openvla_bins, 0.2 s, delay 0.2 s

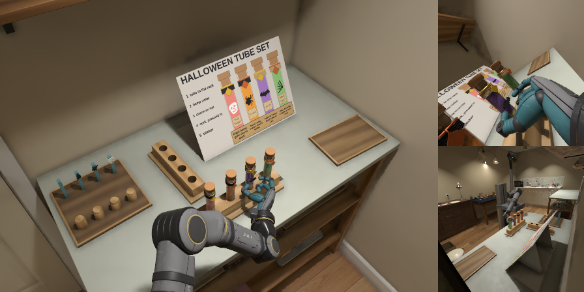R 98 101 1080, -56 -60 57, 83 -40 39, 23, tips 13 15 91, 13 64 92, 6 37 62. Base. Camera 960, 0 -67 -74

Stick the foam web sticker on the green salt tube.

131 130 125 128 128 128 72 128 128 128 128 128 128 128 128 128 128 128 128
